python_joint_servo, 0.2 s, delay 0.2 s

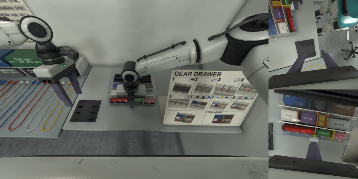R joints 100 6 -116 96 99 -65 86, 396 15 41, -1 0 -100, -1 -100 0, 0. L joints 109 57 -106 108 111 -97 -41, 369 276 173, -26 0 -97, -97 1 26, 70. Torso joints 396. Base. Head 0 52. Camera 145 0 518, 62 0 -79, 0 -100 0
right.servo_j([1.743, 0.106, -2.021, 1.668, 1.724, -1.128, 1.494])
right.gripper.move(0.000)
left.servo_j([1.906, 0.994, -1.854, 1.891, 1.938, -1.687, -0.714])
left.gripper.move(0.070)
torso.move(0.396)
base.move(0.000, 0.000, 0.000)
head.move(0.001, 0.907)

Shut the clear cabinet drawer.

right.servo_j([1.707, 0.097, -2.006, 1.510, 1.748, -1.160, 1.354])
right.gripper.move(0.005)
left.servo_j([1.903, 0.994, -1.856, 1.891, 1.935, -1.684, -0.714])
torso.move(0.397)
head.move(0.003, 0.906)
